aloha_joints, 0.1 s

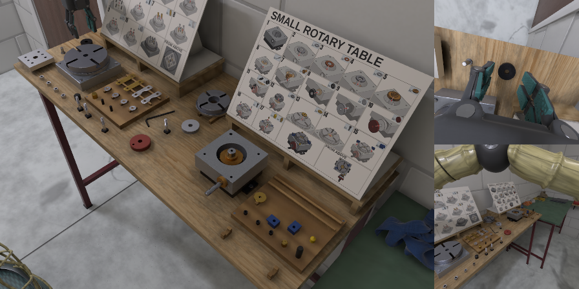R joints 112 -20 32 55 -26 -61 143, 852 265 922, 0 0 -100, 99 -16 0, 58. Torso joints 656. Base. Camera 181 -946 1650, 53 45 -71, 65 -76 0
[1.962, -0.349, 0.561, 0.954, -0.452, -1.060, 2.501, 0.51, 0.656, 0.000, 0.000, 0.000]

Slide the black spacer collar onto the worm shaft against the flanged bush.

[1.944, -0.343, 0.572, 0.954, -0.478, -1.053, 2.513, 0.51, 0.654, 0.000, 0.000, 0.000]
